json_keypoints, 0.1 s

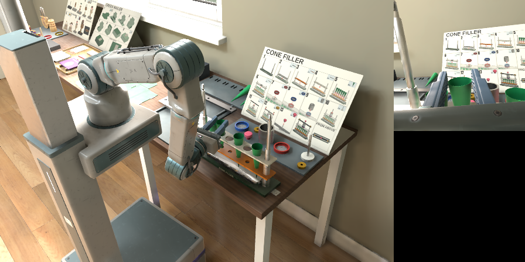R 282 -299 174, 99 6 15, 7 -100 -1, 34. Base. Camera -470 -913 832, 59 57 -58, 66 -75 -7
{"arm": {"points": [163.6, -306.5, 156.4, 280.2, -271.9, 174.6, 283.7, -325.8, 174.2]}, "base": [0.0, 0.0, 0.000]}

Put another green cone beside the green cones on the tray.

{"arm": {"points": [163.5, -306.4, 147.3, 280.3, -273.7, 165.1, 283.6, -323.9, 164.7]}, "base": [0.0, -0.1, 0.000]}
